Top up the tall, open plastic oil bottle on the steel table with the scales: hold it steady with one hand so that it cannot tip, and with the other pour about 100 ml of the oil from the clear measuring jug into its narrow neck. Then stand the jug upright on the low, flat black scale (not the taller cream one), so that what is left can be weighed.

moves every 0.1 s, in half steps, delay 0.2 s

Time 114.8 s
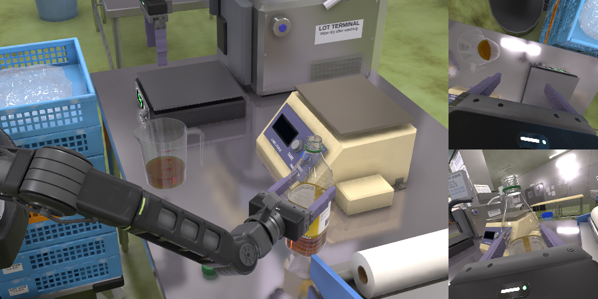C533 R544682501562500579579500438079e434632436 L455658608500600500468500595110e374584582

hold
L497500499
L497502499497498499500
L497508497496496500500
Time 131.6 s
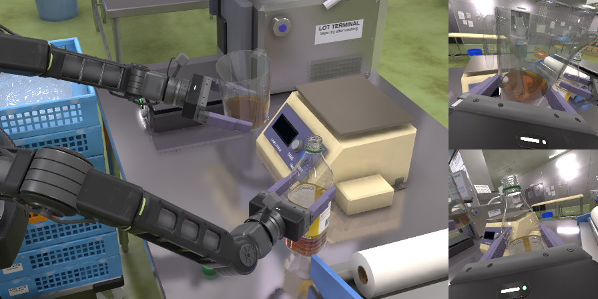C533 R544682501562500579579500438078e434632436 L516666547597525494490515402107e381613517

L555476491520482490500e518574486
L555478491520484492500e523564499
L554480489522486491500e529562508
L553480487524488490500e535554516
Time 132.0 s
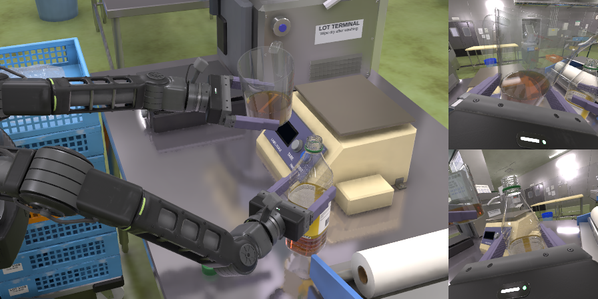C533 R544682501562500578578500438078e434632436 L528661545598519510505528404107e383633508

L551482488525490492500e540548525
L549482489525494492500
L549484487527498491500
L544486486527500493500
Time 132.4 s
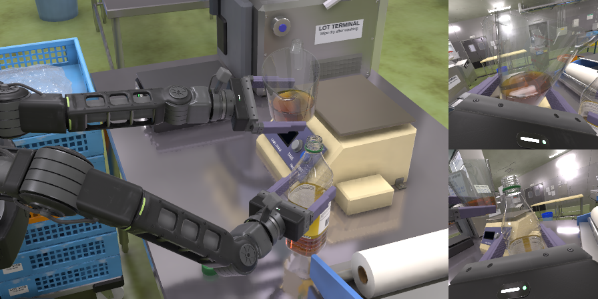C533 R544682501562500578578500438078e434632436 L539659542597512521514542410107e390644511

L540488486526500494500e543512547
L533490486521500494500e537504548
L526488489517502493500
L517490495513502495500
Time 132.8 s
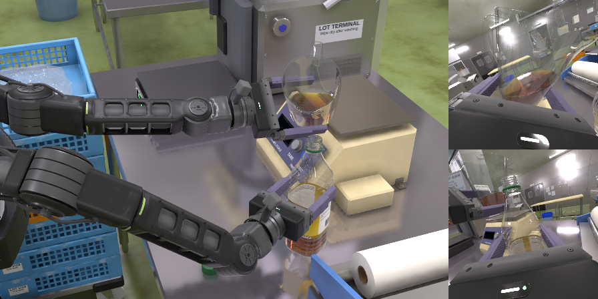C533 R544682501562500578578500438078e434632436 L551657538597502524518559421107e399648520

L510494498510500498500
L504496498506500498500
hold
hold
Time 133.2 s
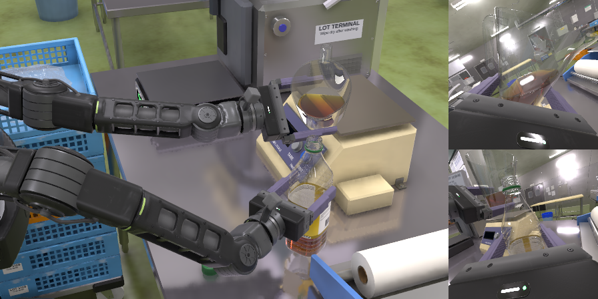C533 R544682501562500578578500438078e434632436 L555656537597498524519565427107e404649527

L496496502
L496496502500500500500
L496496502
hold
